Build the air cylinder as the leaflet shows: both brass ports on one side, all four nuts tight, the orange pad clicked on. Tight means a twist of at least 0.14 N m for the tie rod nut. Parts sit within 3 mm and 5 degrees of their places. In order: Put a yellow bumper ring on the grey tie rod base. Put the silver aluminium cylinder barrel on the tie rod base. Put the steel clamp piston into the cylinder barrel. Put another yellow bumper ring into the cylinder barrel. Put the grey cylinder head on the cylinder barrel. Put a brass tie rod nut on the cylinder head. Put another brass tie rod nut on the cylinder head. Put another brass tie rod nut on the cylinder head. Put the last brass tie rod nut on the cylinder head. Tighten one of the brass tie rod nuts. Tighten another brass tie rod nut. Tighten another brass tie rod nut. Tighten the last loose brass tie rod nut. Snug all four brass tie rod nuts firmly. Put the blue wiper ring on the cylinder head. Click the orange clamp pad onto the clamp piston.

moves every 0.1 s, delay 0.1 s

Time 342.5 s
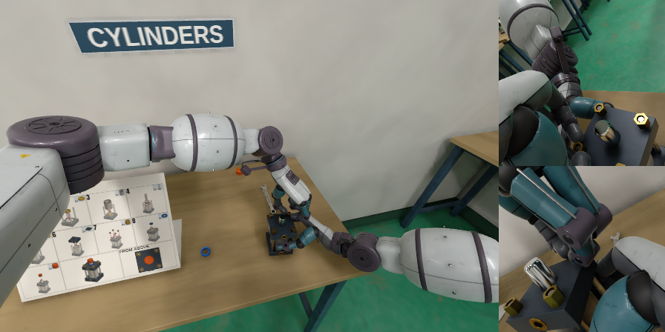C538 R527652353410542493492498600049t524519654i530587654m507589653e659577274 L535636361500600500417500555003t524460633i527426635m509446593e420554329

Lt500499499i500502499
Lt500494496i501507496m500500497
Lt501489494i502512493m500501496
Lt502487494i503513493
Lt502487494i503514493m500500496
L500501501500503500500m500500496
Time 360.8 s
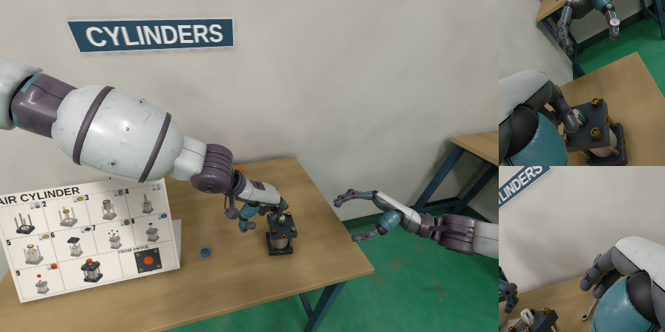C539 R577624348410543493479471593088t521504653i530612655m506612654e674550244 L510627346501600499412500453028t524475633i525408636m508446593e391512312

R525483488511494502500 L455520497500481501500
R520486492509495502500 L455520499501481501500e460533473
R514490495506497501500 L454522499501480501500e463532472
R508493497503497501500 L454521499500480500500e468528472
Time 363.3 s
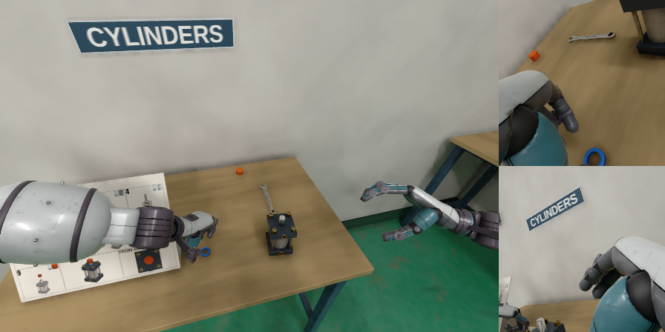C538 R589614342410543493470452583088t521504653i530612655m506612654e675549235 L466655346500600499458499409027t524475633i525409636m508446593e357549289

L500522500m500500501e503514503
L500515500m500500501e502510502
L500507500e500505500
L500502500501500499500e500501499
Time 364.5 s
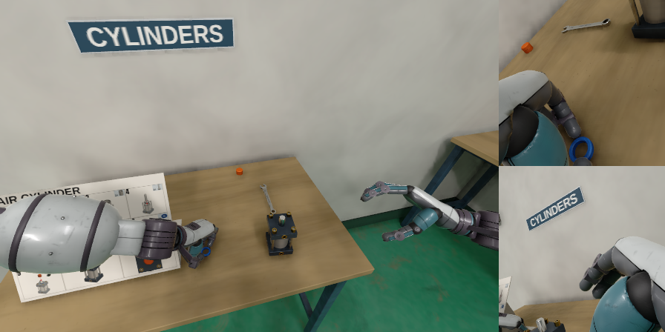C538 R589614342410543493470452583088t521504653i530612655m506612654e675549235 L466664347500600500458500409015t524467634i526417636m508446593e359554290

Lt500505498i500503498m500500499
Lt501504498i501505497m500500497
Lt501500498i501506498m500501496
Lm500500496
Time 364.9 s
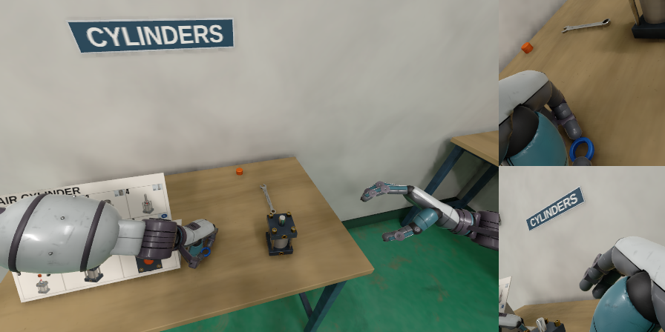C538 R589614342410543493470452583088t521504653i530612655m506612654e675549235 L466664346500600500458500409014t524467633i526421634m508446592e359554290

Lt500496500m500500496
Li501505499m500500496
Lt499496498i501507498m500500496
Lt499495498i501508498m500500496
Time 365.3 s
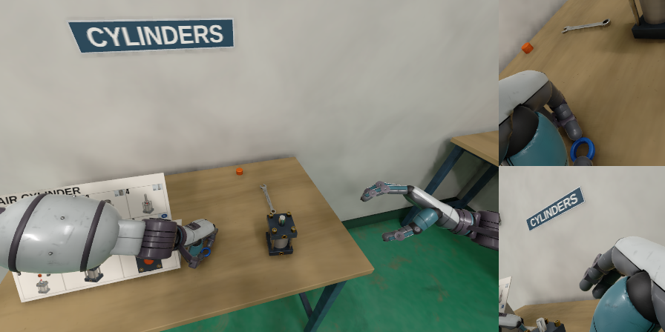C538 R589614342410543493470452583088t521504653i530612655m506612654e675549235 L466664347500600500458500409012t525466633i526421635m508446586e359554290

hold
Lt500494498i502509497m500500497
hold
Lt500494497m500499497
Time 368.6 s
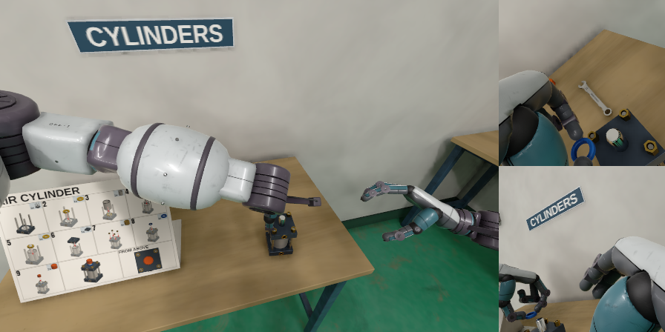C538 R589614342410543493470452583088t521504653i530612655m506612654e675549235 L518626353500600499502499400012t525466634i527422636m509445579e404542324

L522493502501495501500e528499510
L513499502501497500500e517501505
L506507501
L501507500
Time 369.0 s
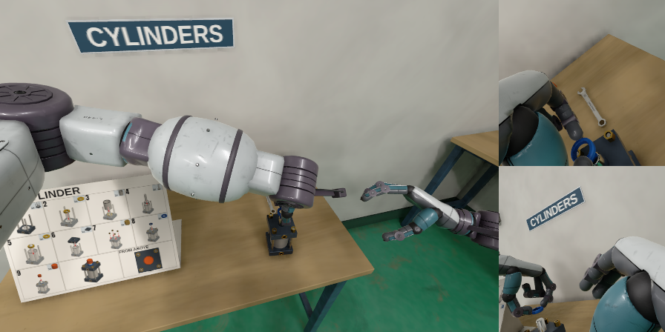C538 R589614342410543493470452583088t521504653i530612655m506612654e675549235 L527624353500600500509500400012t525466634i527422636m509445579e416541328

L499503500500500500500
L499499500
hold
hold
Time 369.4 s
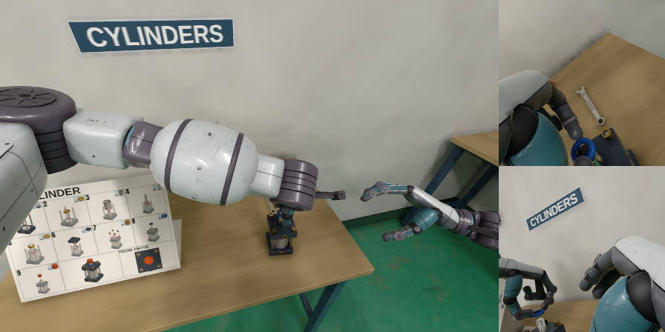C538 R589614342410543493470452583088t521504653i530612655m506612654e675549235 L527625353500600500509500400012t525466634i527422636m509445579e417542328

hold
L501502499
L502504497
L502504497
L502503498
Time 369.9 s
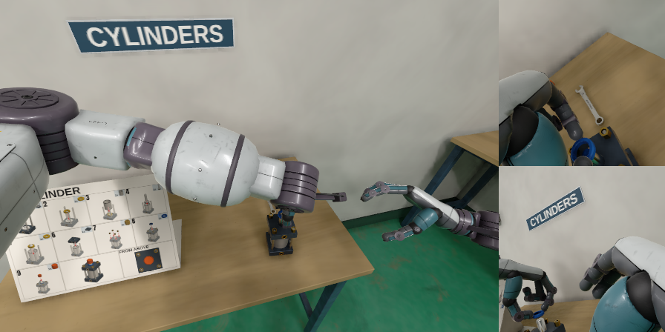C538 R589614342410543493470452583088t521504653i530612655m506612654e675549235 L527626353500600500509500400012t525466634i527422636m509445579e417543328

L500504500
L498506501
L497506503
L497506503
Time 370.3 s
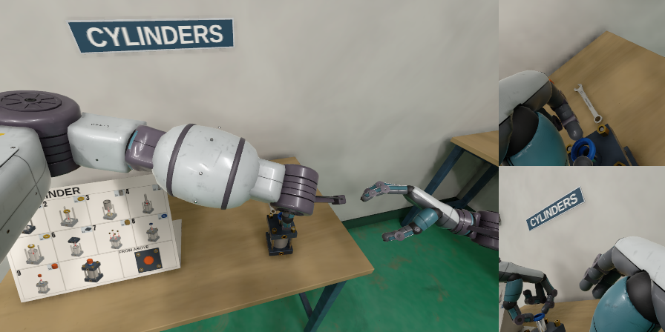C538 R589614342410543493470452583088t521504653i530612655m506612654e675549235 L527627353500600500509500400012t525466634i527422636m509445579e417544328

L498505502
L500503500
L501502499
L502503499
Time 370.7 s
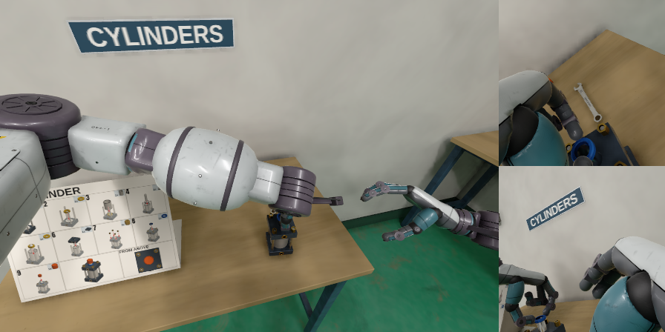C538 R589614342410543493470452583088t521504653i530612655m506612654e675549235 L527629353500600500509500400012t525466634i527422636m509445579e417545328

L501505499
L500507500
L499510500e502503501
L500511500
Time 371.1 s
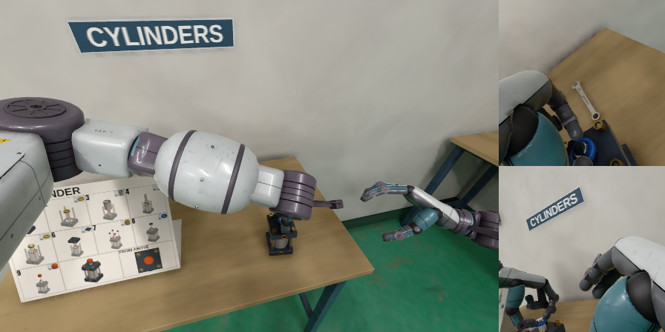C538 R589614342410543493470452583088t521504653i530612655m506612654e675549235 L527631353500600500509500400012t525466634i527422636m509445579e417546328

L500510500
L501506500
L500504500t499495498i501509495m500499499
hold
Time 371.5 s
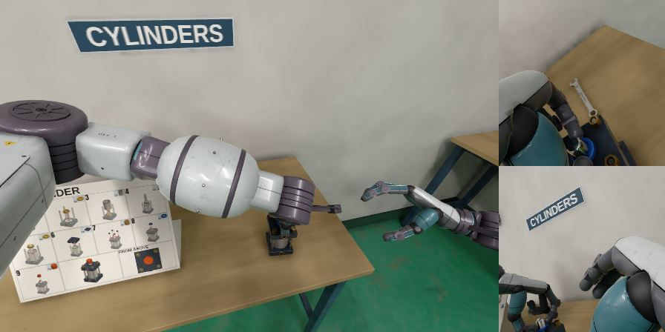C538 R589614342410543493470452583088t521504653i530612655m506612654e675549234 L527634353500600500509500400012t525466634i527422636m509445579e418548328

hold
hold
Lt499495497i501508496
Lt499498498i501506497
Li501505498m500500501
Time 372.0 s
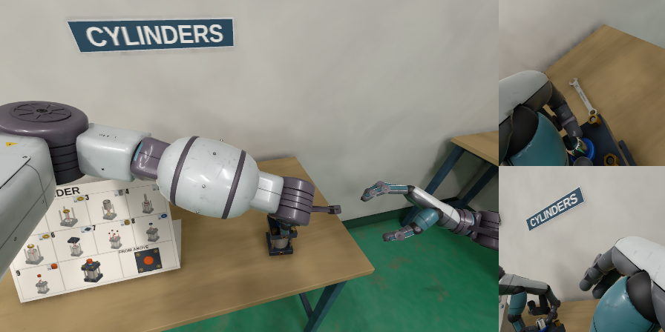C538 R589614342410543493470452583088t521504653i530612655m506612654e675549234 L527635353500600500509500400013t525467635i526422635m508444578e418548328

L500500499m500501502
hold
Lm500501502
hold
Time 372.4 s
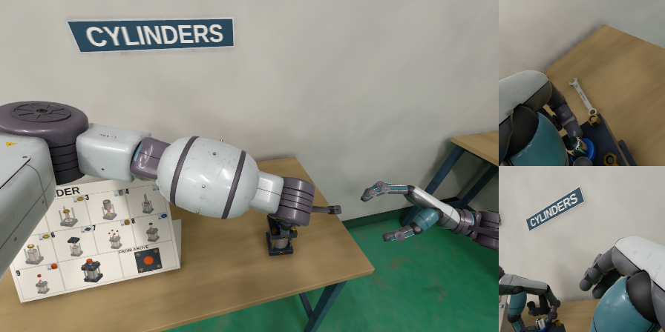C538 R589614342410543493470452583088t521504653i530612655m506612654e675549234 L527635353500600500509500400013t524467634i526422636m508445580e418548328

Lt500499499i501504498
Li500501500
Lt500501500i500499500m500500499
hold
Li500499500
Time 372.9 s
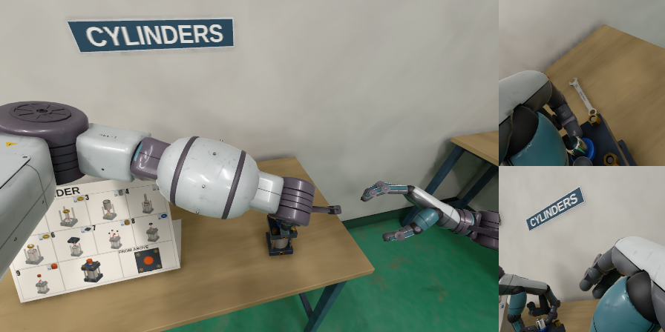C538 R589614342410543493470452583088t521504653i530612655m506612654e675549234 L527635353500600500509500400013t524467634i526421636m508445581e418548328

Lt500502500i500498500
Lt500503500i499495500m500500503
Lt500506499i499492499m500500507
Lt500504499m500500507
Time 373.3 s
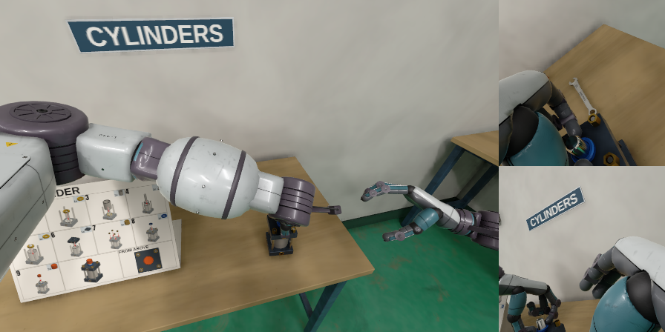C538 R589614342410543493470452583088t521504653i530612655m506612654e675549235 L527635353500600500509500400018t524470634i526418636m508445582e418548328

Lt500501500m500500507
Lm500500506
Lt500498500
hold
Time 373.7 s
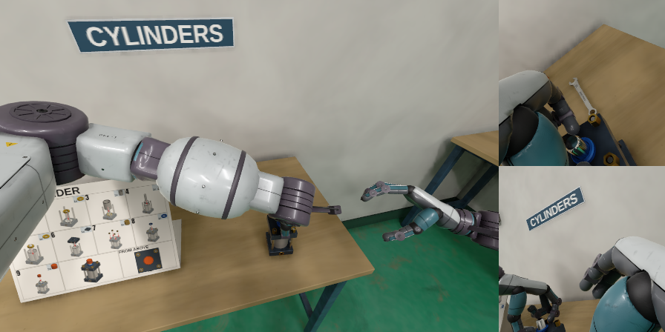C538 R589614342410543493470452583088t521504653i530612655m506612654e675549234 L527635353500600500509500400023t524472634i525413635m508446590e418548328

Lm500500501
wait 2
L500493500
L500485501
L499474503500499500500e498483499
L498470506500498500500t500502500i500498500e497479499
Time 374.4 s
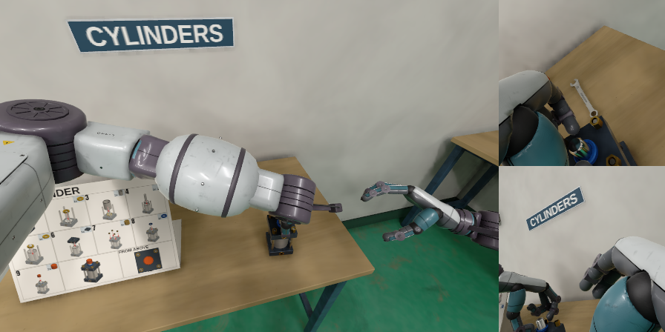C538 R589614342410543493470452583088t521504653i530612655m506612654e675549234 L527632353500600500509500400021t524471633i525413635m508446593e417547328

L494476515500496500500t500504500i499496500e496484498
L490491525499494500500e495495498
L485502539500491500500e496502499
L482509547500489500500e498506500
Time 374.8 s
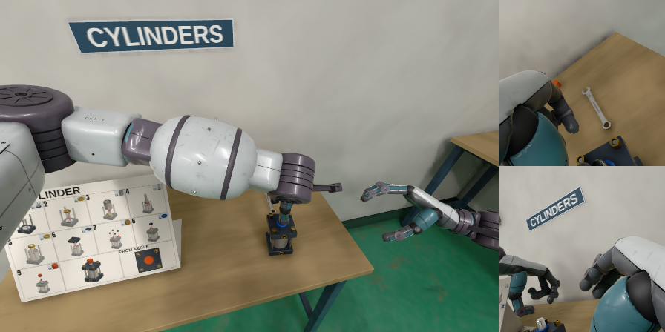C538 R589614342410543493471452583088t521504653i530612655m506612654e675549235 L525624359500600500514500401026t524474633i525409635m508446593e416541328

L480512551500488500500e500509500
L480511552500488500500e502508501
L480512552501488500500e505509502
L480514551501487500500e508511503
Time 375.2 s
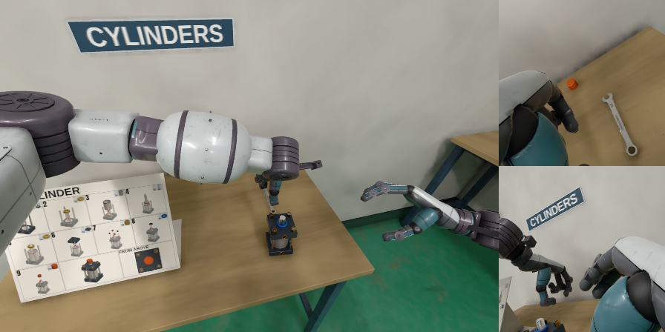C538 R589614342410543493470452583088t521504653i530612655m506612654e675549235 L517627379500600499530499405027t524475633i525409635m508446593e415544328

L480511552501487500500e511510503
L480512552501487500500e514510503
L480513552501488501500e516511503
L480513552502488501500e520512504
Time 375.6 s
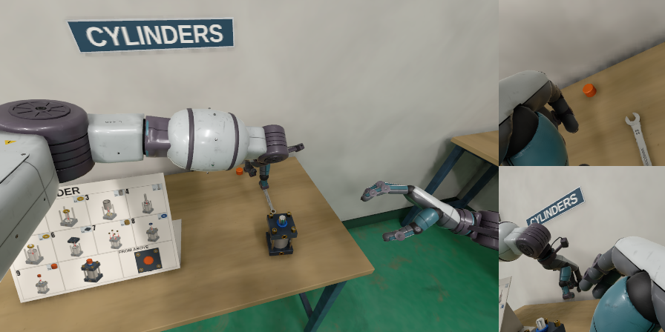C538 R589614342410543493470452583088t521504653i530612655m506612654e675549235 L509632400501600498547498412027t524475633i525409635m508446593e420548329

L480513552502488500500e523513505
L480513552501487500500e527514505
L480512552501487500500e532515505
L481512552502488501500e538516504
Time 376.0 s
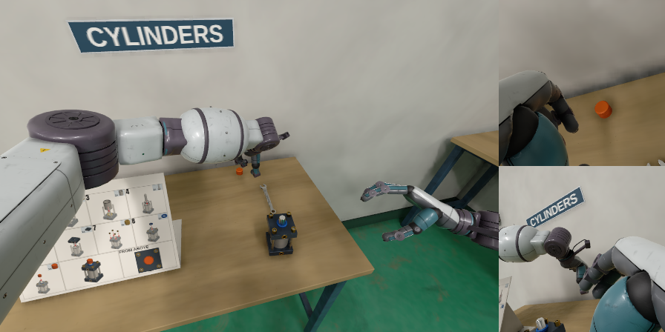C538 R589614342410543493470452583088t521504653i530612655m506612654e675549235 L500638421500600498562498421027t524475633i525409635m508446593e429553331

L483511548502489501500e542515503
L485512542502490501500e545517501
L489515532502492500500
L493519521502495500500
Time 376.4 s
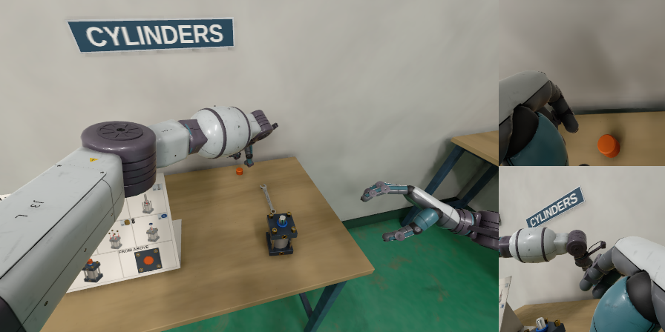C538 R589614342410543493470452583088t521504653i530612655m506612654e675549235 L494642439500600498572498431027t524475633i525409635m508446593e446560332

L497518510502498501500e521519497
L499513504e509515497
L500507501
hold
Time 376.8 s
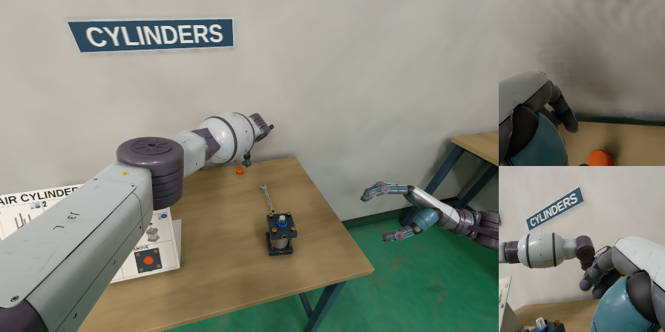C538 R589614342410543493470452583088t521504653i530612655m506612654e675549235 L491649446500600499577499436027t524475633i525409635m508446593e456567330

hold
hold
L501508500
L500516501i500501500e508515496
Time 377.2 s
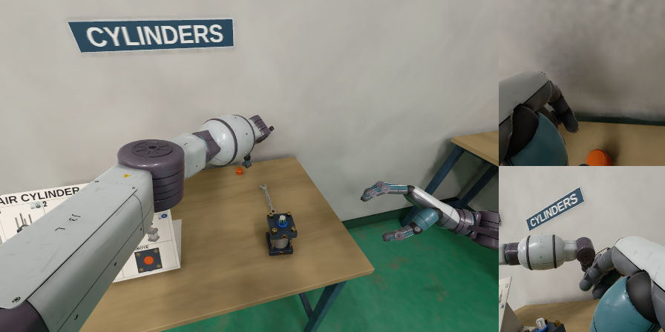C538 R589614342410543493470452583088t521504653i530612655m506612654e675549235 L491649447500600500576500436027t524475633i525409635m508446593e456568330

L500524500
L500526500
L500521500
L501515500
